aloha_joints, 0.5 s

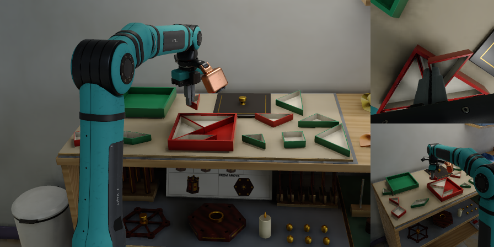R joints -6 12 92 1 76 123, 773 82 896, 0 1 -100, 89 -45 0, 2. Camera -607 -612 1556, 80 42 -43, 43 -90 -6
[-0.111, 0.213, 1.603, 0.011, 1.321, 2.148, 0.02]

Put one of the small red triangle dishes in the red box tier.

[0.056, 0.171, 1.663, -0.001, 1.303, 1.997, 0.00]
